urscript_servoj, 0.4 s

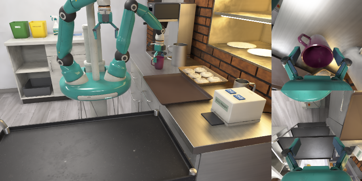R joints -52 33 55 -13 107 50, 365 68 320, 0 0 -100, 0 100 0, 96. L joints 102 -15 128 5 48 -66, 15 493 62, 0 0 -100, -63 78 0, 96. Torso joints 514. Camera 1465 -13 535, -88 20 -43, 22 98 0
servoj([-0.9115, 0.5809, 0.9609, -0.2213, 1.8735, 0.8745]) # right
rq_move(0) # right
servoj([1.7735, -0.2551, 2.2263, 0.0934, 0.8294, -1.1440]) # left
rq_move(0) # left
set_torso([0.514])

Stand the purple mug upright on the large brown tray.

servoj([1.7728, -0.2550, 2.2318, 0.0938, 0.8218, -1.1441]) # left
rq_move(96) # left
